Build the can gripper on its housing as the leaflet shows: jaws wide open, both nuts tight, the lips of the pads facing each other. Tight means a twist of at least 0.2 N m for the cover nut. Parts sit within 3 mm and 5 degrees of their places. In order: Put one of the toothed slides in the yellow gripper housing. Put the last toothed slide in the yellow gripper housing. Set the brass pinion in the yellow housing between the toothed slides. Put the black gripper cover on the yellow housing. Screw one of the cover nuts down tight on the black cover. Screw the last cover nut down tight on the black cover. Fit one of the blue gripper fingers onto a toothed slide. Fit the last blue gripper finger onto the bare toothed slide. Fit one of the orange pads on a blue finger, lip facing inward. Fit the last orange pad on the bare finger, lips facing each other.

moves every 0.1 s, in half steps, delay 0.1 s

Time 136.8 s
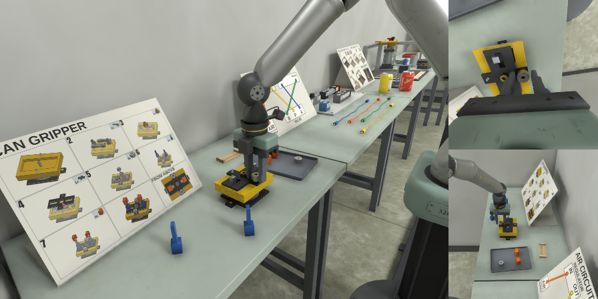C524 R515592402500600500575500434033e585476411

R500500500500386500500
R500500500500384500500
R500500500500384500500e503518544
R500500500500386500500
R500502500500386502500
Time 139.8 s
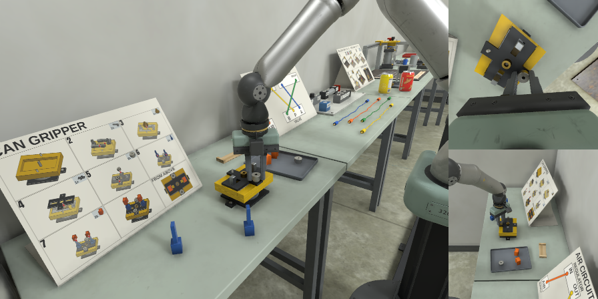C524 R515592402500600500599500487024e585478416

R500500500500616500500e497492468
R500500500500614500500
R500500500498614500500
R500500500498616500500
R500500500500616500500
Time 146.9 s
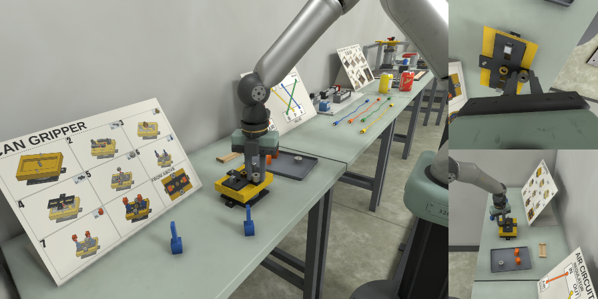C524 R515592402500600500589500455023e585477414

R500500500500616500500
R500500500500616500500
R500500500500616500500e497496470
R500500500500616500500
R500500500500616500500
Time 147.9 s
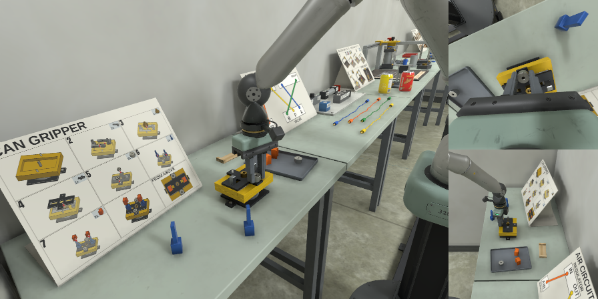C524 R515592402500600500410500457023e582474393

R500500500500616500500
R500500500500616500500
R500500500500616500500
R500500500500614500500
R500500500500614500500e495504472
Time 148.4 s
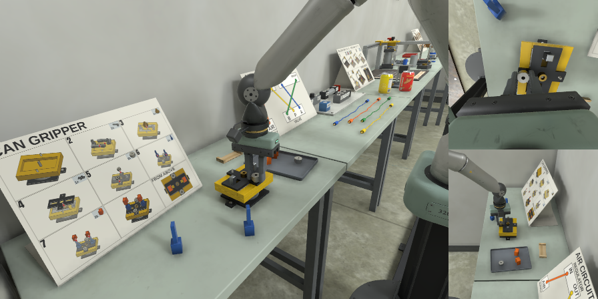C524 R515592402500600500422500563023e581474384

R500500500500616500500
R500500500500610500500
R500500500500570500500
hold
hold
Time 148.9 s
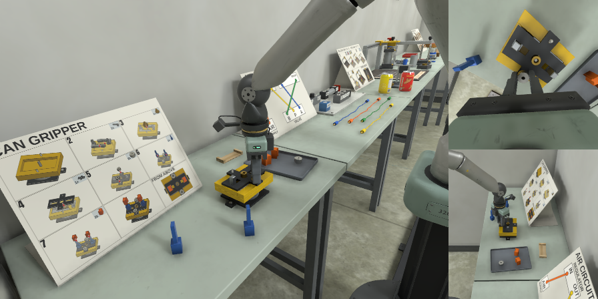C524 R514592402500600500506500600024e579476376

R500500500500500500500
R500500500500500500516
hold
hold
hold
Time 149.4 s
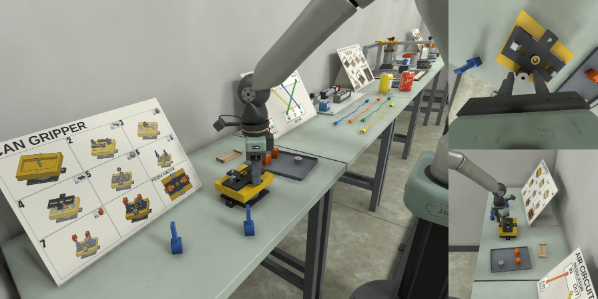C524 R515592402500600500507500600039e579476376

R500498500
R502486502500496500500
R506472506500488500500
R519462522500464500500
R535460541500438500500
R545470553500418500500
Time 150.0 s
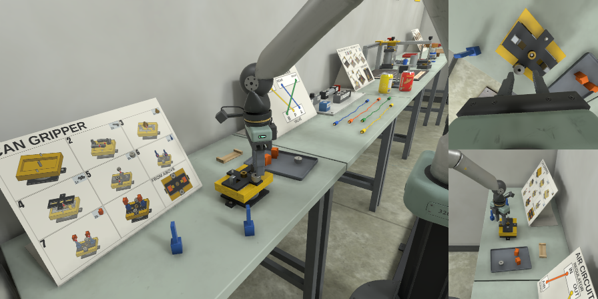C524 R517586406499600500487500599039e583473378

R551484559500406500500
R553494559500402498500
R553498561500402498500
R551504561500402500500e531488547
R553508561500400500500e529492547
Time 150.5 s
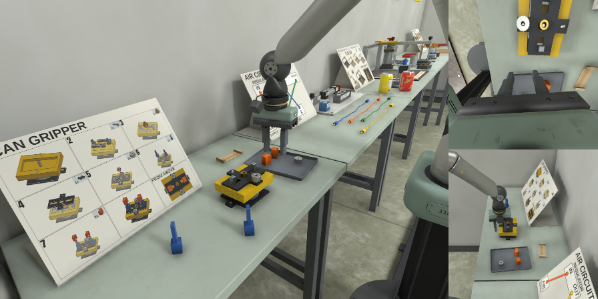C524 R532582422500600500414500551039e594467390

R553510561500400500500e525494541
R551514559500402500500e519496540
R553522561500402500500e517500542
R553530561500402500500
R551546559502404498500
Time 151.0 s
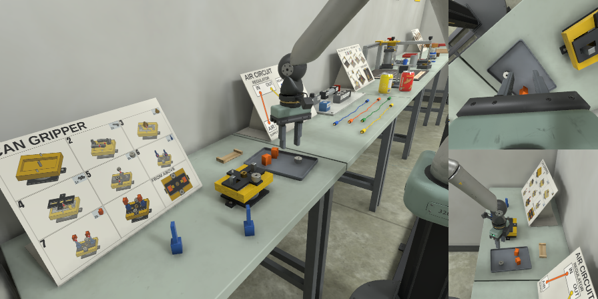C524 R547587439500600499409499459039e600465402

R545558553502412500500
R531556537500438500500
R520544520500466500500
R508526506500486500500
R502508502500496500500
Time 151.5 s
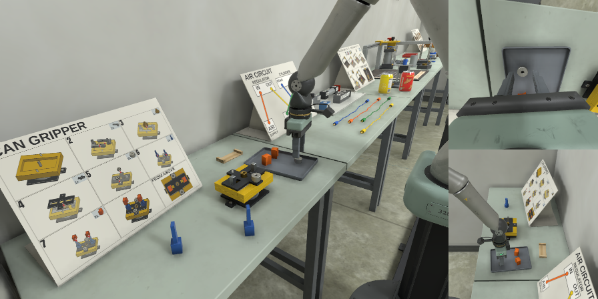C524 R556600450500600500447500415039e599469415

hold
hold
R500500500
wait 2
R500508500
R500516500
R500522500
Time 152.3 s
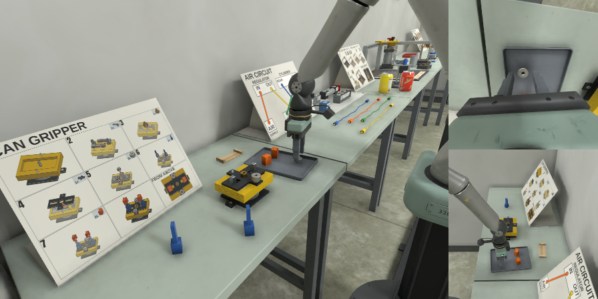C524 R555601450500600500448500415039e598470416

R502522500
R500518500
R500510500
R500504500
hold
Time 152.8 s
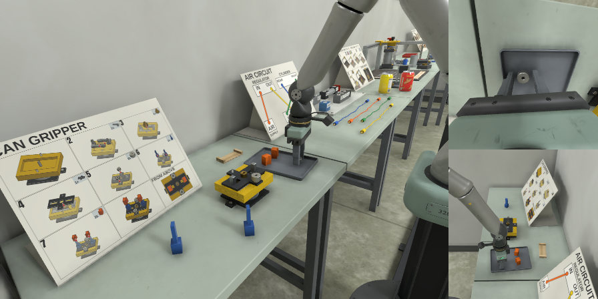C524 R556606450500600500447500415039e595473418

hold
R500500500500500500460
hold
hold
hold
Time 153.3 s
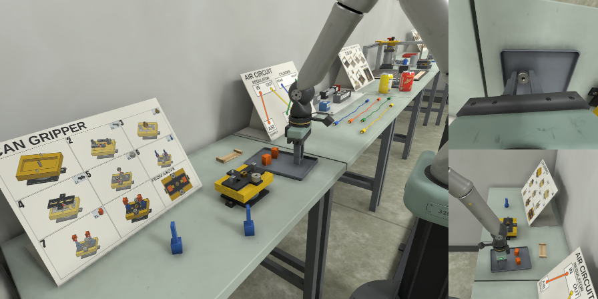C524 R556606450500600500447500415024e595473418

R500498500
R498486500500498500500
R496472498500492500500
R484450490500468500500
R470432483500444500500
R461436477500424498500
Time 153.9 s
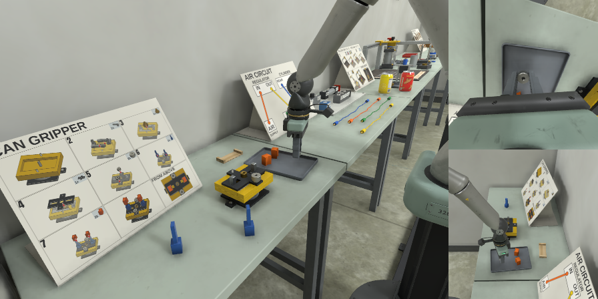C524 R553598448500600500463500407024e599470415

R453454473500410500500
R449468471500404500500e508498506
R451474471500404500500
R451480471500404500500
R449484469500402500500
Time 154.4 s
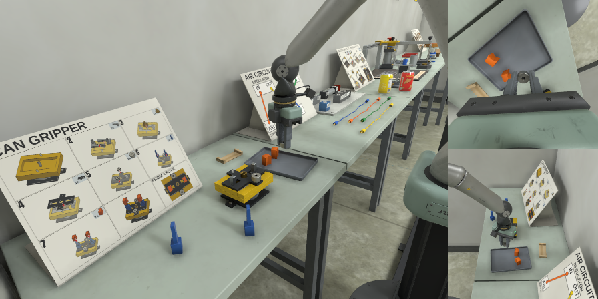C524 R540587441500600500548500412024e602468414

R451486471500404500500
R451490471500404502500
R451492471500404502500
R451494471500404500500
R449496471500404500500e479524530
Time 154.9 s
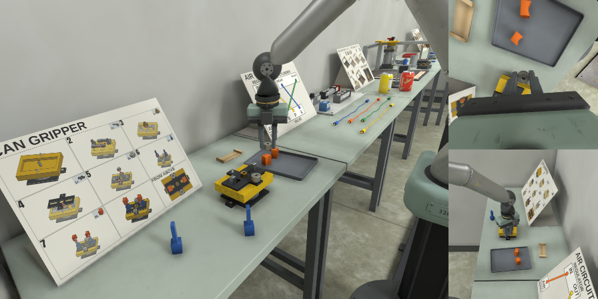C524 R526584432500600500599500487024e598471418

R451498471500404500500
R451498471500404500500
R451500469498404500500
R451504471498404502500
R451508471500404502500
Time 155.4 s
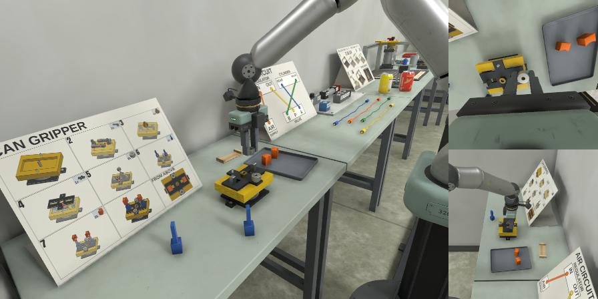C524 R512583424500600500569500572024e591478425

R451512469500406500500
R453518471500410500500
R464520481500430502500
R478518487500454502500
R488510492500478500500
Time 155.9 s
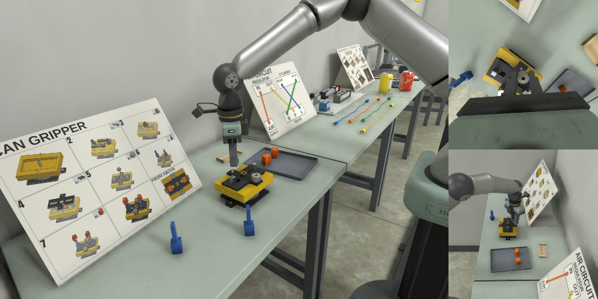C524 R500587418500600500497500600024e582489431

R496504496500494500500
hold
hold
R500498502500500500500
hold
R500500500
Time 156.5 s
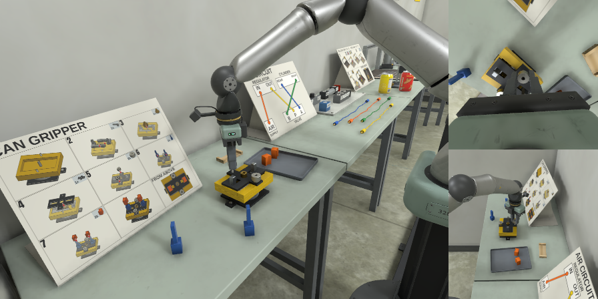C524 R499588417500600500491500600024e580491431

hold
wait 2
R498504500
R496510500e496510508
R498512500
R500512500
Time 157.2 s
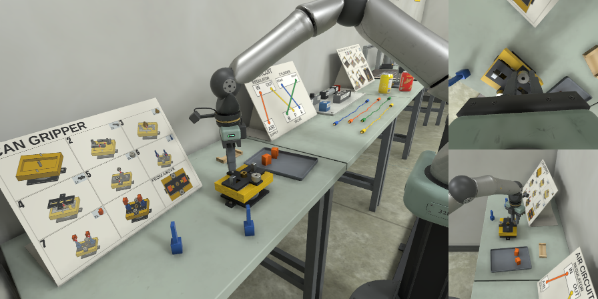C524 R499590417500600500491500600024e580492432

R500510498
R500506500
R500504500
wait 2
R500504500500550500500
R500504500500598500500
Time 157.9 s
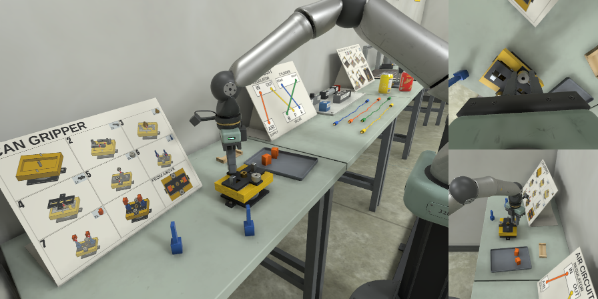C524 R499591417500600500491500600024e579493432

R500504500500614500500
R500504500500616500500
R500504500500618500500
R500504500500618500500
R500504500500616500500
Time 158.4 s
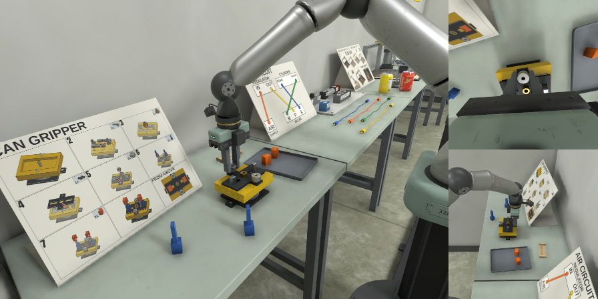C524 R499591417500600500581500558024e577487422

R500504498500616500500e495490470
R500504498500618500500
R500504498498618500500
R500504498500616500500
R500504498500616500500
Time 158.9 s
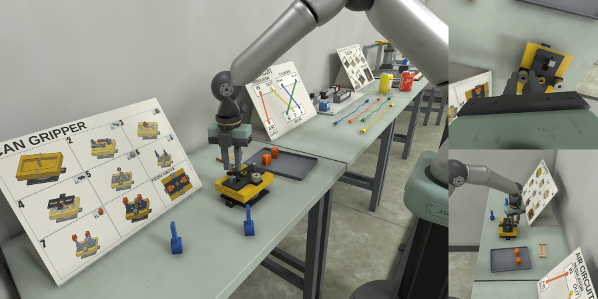C524 R499591417500600500588500452024e576484413

R500504498500616500500
R500504498500618500500
R500504498500618500500
R498504498500618500500
R498504498500616500500
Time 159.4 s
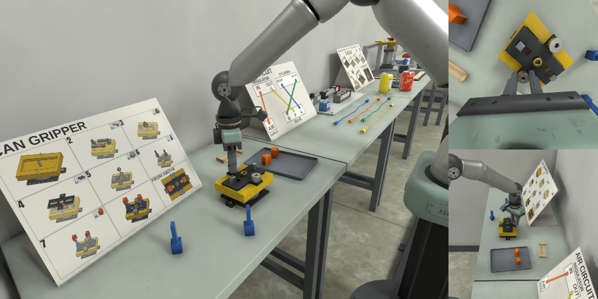C524 R500591417500600500496500400024e574483402

R498504498500616500500e493502472
R498504498500616502500
R498504498500616502500
R498504498500618500500
R498504500498618500500
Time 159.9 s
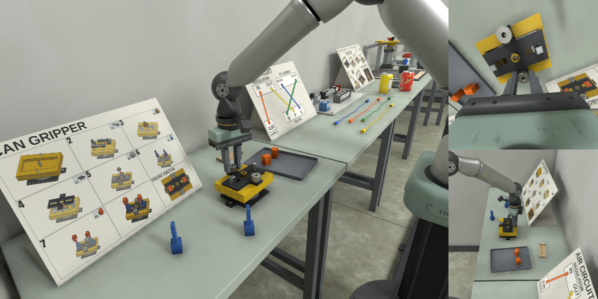C524 R499591417500600500409500460024e571483393

R498502500498618500500
R498502500500616500500
R498500500500616500500
R498500500500616500500
R498498500500616500500e491510468
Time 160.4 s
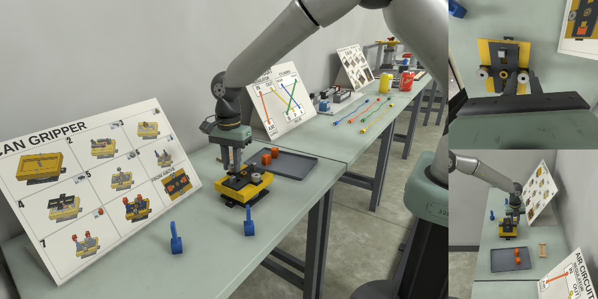C524 R499591417500600500424500565024e569485383

R500496500500616500500
R500496500500616500500
R500494500500608500500
R500494500500566500500
hold
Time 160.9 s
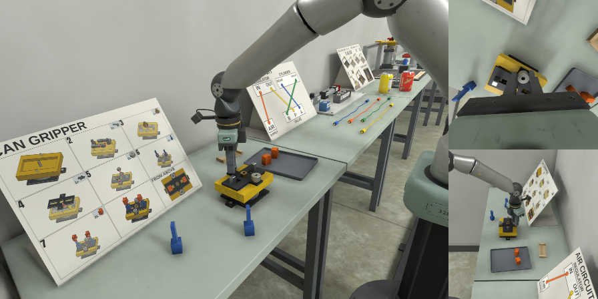C524 R499591417500600500523500597024e566489374

R500494500500502500500
hold
R500494500500500500510
R500494500500500500509
hold
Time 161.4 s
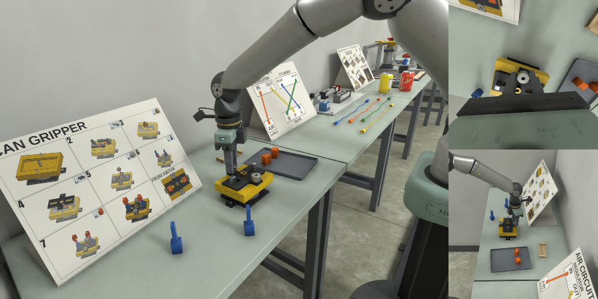C524 R499591417499600500532500595034e566489373

hold
R500502498500492500500
R500502498500450500500
R500502500500406500500
R502500502500390500500
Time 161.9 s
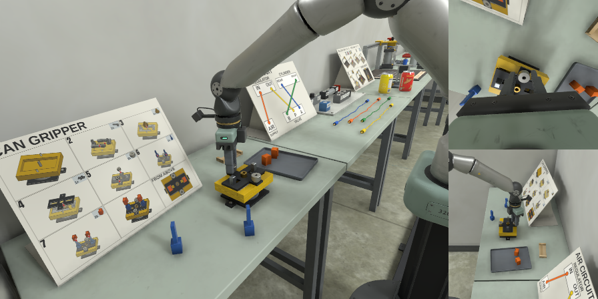C524 R499591416499600500516500599033e566488374

R500500500500386500500
R500500498500384500500
R500500498500384500500e511486540
R502500500500386500500
R502500502500386500500
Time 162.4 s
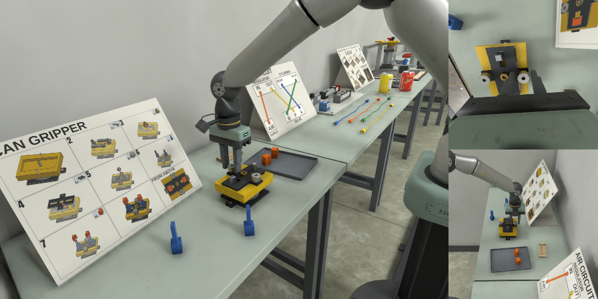C524 R499591416500600500419500559033e569485384

R500500500500384500500
R500500500500384500500
R502500500500386500500
R502500500500386500500
R500500500500386500500
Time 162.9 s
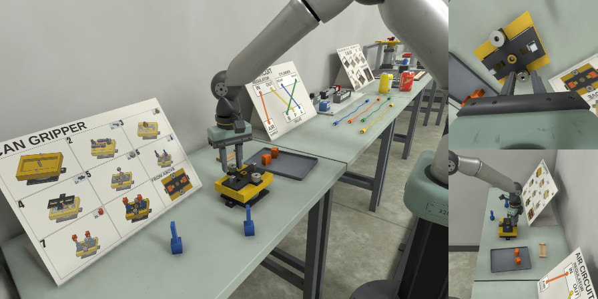C524 R499591417500600500411500454033e571483393

R500502500500384500500e509500540
R500500500500384500500
R500500502500386500500
R500500500500386500500
R500502500500386500500
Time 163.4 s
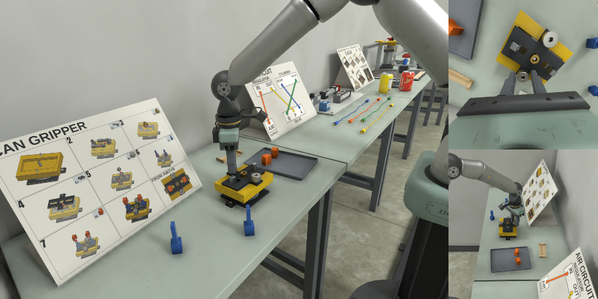C524 R499591417500600500502500400033e574483403

R500502500500386500500
R500500500500384500500
R500500500500384500500e509508540
R500500500500386500500
R498500502500386500500
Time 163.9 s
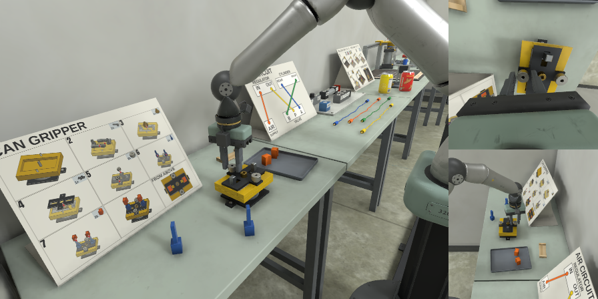C524 R499591417500600500591500458033e576484413

R498500500500386502500
R500502500500386502500
R502502500500384500500
R500502500500384500500
R500500500500386500500e507520540
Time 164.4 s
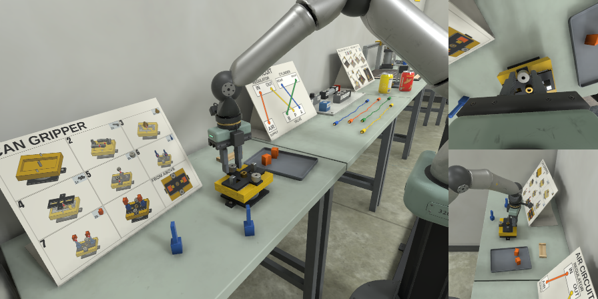C524 R499591417500600500578500563033e578487423

R500500498500386500500
R498500500500394500500
R500500500500434500500
hold
R500500500500498500500
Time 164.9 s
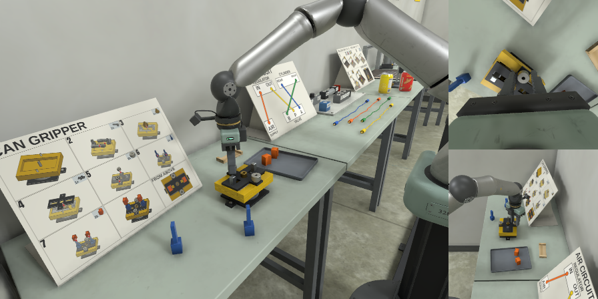C524 R499591417500600500495500600033e579492432

hold
R500500500500500500467
hold
hold
hold
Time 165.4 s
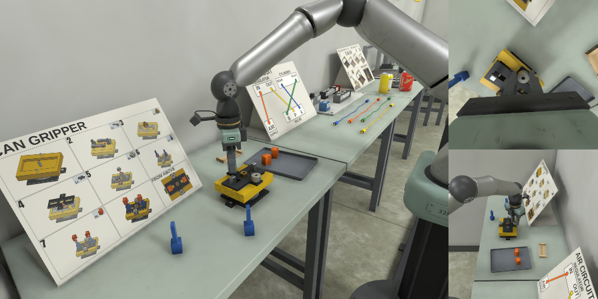C524 R499591417500600500493500600024e579492432

R500500500500508500500
R500502500500550500500
R500502500500594500500
R500502498500612500500
R500502498500616500500e497482468
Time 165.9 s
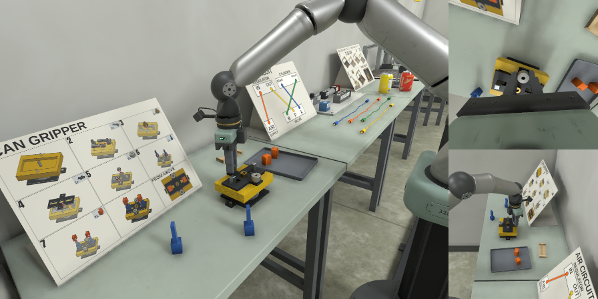C524 R499591417500600500541500591024e578490428

R500502498500616500500
R500502498500614500500
R500502498500616500500
R500502498500616500500
R500502498500614500500
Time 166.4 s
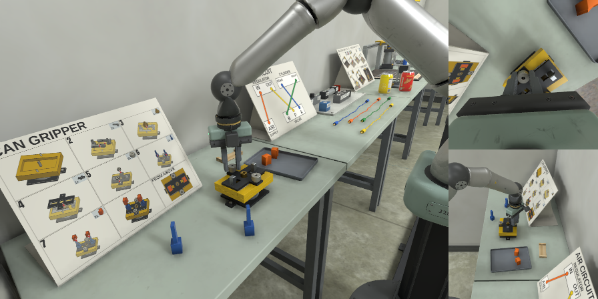C524 R499591417500600500600500503024e577486418

R500502498500616500500
R498502498500616500500
R498502498500614502500
R498502498500616502500e495496472
R498502498500616500500
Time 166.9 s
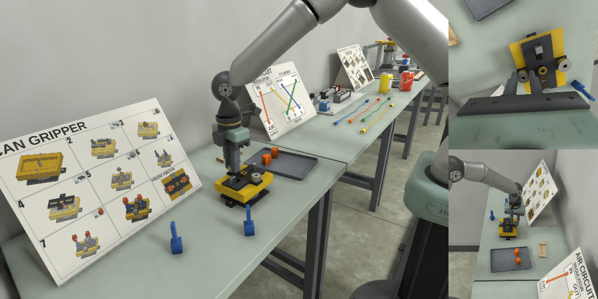C524 R500591417500600500547500412024e575483408

R498502498500616500500
R498502498500616500500
R498502500500614500500
R498502500500614502500
R498502500500616502500
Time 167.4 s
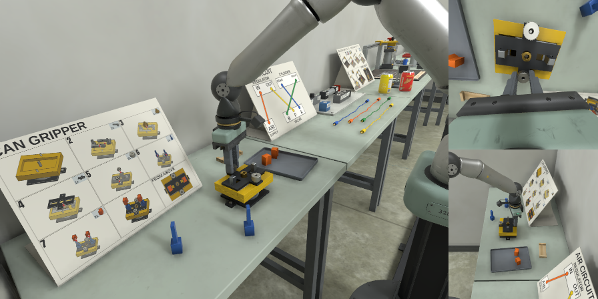C524 R499591417500600500441500419024e572483398

R498502500500616500500
R498502500500616500500
R498502500500616500500
R498502500500616500500e493506472
R500502500500616500500
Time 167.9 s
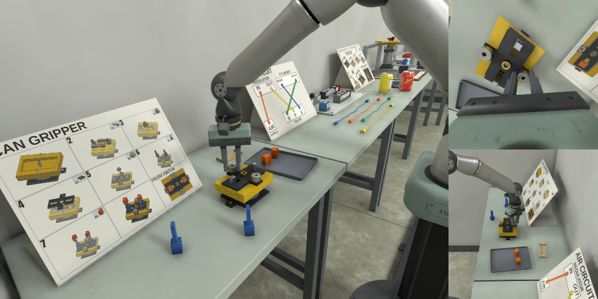C524 R499592417500600500402500518024e570484388

R500502500500614500500
R500502500500614500500
R500502500500616500500
R500502500500616500500
R500502500500616500500
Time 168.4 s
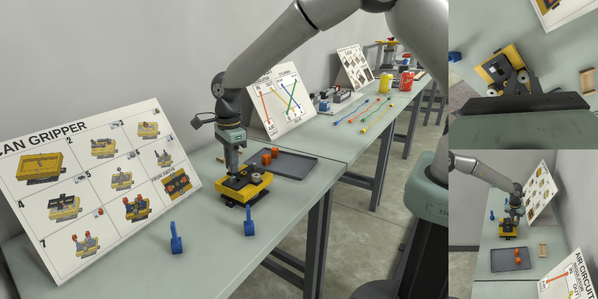C524 R499592417500600500473500596024e567487379

R500502500500608500500
R500502500500566500500
hold
R500502498500502500500
hold
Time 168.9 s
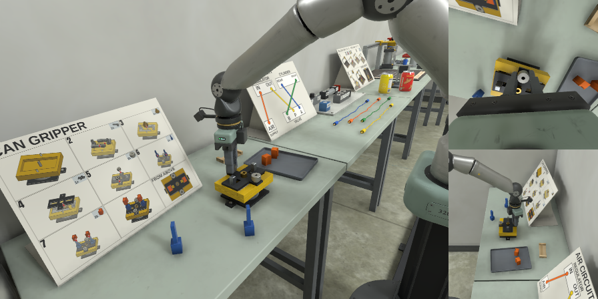C524 R499592417499600500535500594024e565490372

R500502498500500500510
R500502498500500500509
R500500500
hold
R502500502500492500500
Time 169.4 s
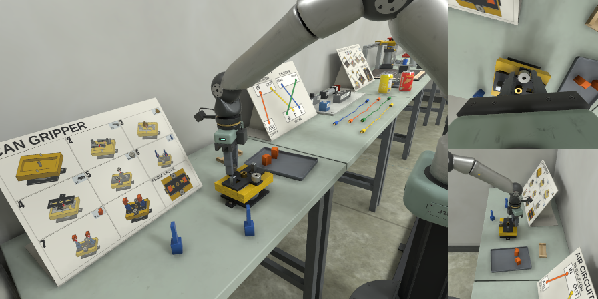C524 R499592417499600500535500594033e565490372

R502500500500450500500
R500500500500406500500
R500500500500388500500e511482540
R500500500500386500500
R500498500500384500500
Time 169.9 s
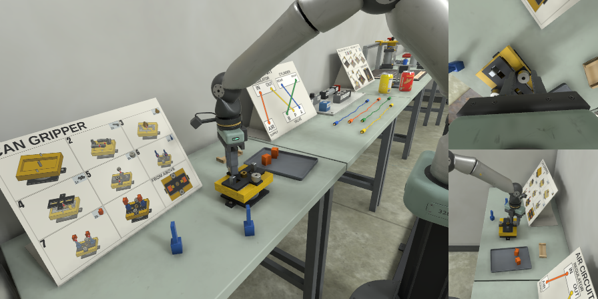C524 R499592417500600500465500594033e567487378

R500500500500384500500
R498500500500384500500
R500500500500384500500
R500500500500384500500
R500500500500386500500
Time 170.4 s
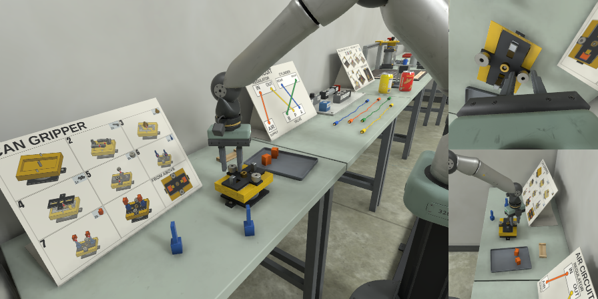C524 R499592417500600500400500510033e570484387

R500500500500386500500e511494540
R500500500500386500500
R500500502500384500500
R500500500500384500500
R500500500500384500500
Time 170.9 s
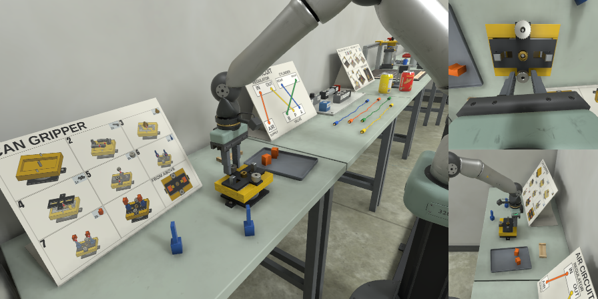C524 R499592417500600500448500415033e572483397

R500500500500384500500
R500500500500386500500
R500500500500386500500
R500500500500384500500e509506540
R500500500500384500500
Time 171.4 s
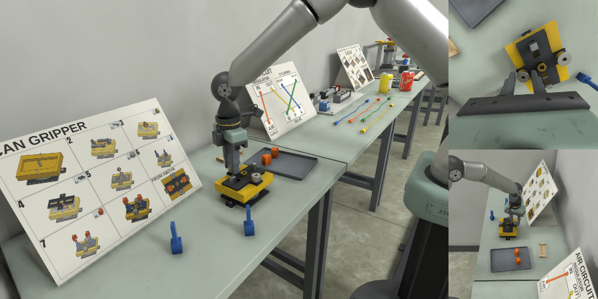C524 R499592417500600500553500415033e574483407

R500500500500384500500
R500500500500384500500
R500500500500386500500
R500500500500386502500
R500500500500384502500
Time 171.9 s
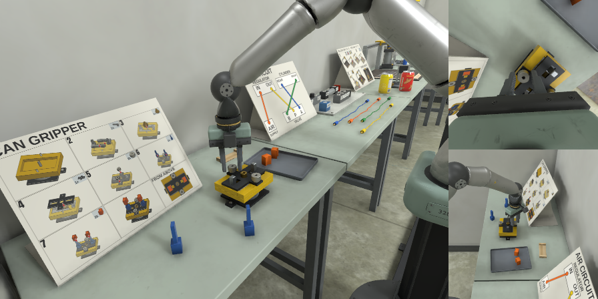C524 R499592417500600500599500511033e576486417

R500500500500384500500e507516542
R500502500500386500500
R500502500500386500500
R502500500502384500500
R500500500500392502500
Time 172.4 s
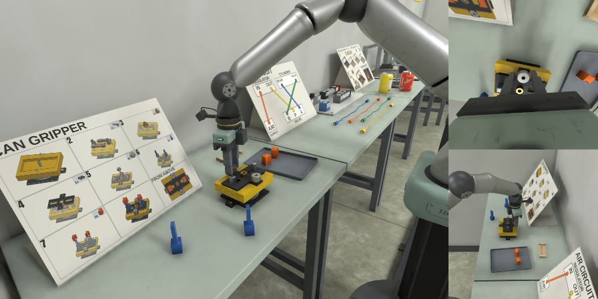C524 R499592417500600500534500594033e578490427

R500500500500434500500
hold
R500500498500498500500
hold
R500500500500500500467
